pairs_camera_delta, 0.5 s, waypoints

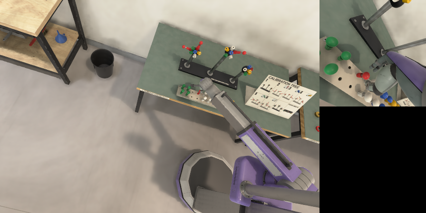R 320 -132 1353, 7 53 84, 24 -83 50, 34, tips 15 23 121, 23 73 124, 6 72 123, -8 31 78, -18 33 70. Base. Camera 1960, 20 -33 -92

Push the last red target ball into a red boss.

position x=+0 y=+11 z=+20 rotation rx=+0.0 ry=-0.1 rz=+0.1 grip=+1 thumb thumb_x=+0 thumb_y=+0 thumb_z=+0 index index_x=+0 index_y=+0 index_z=+0 middle middle_x=+0 middle_y=+0 middle_z=+0 ring ring_x=+0 ring_y=-1 ring_z=-1 little little_x=+0 little_y=+0 little_z=+0
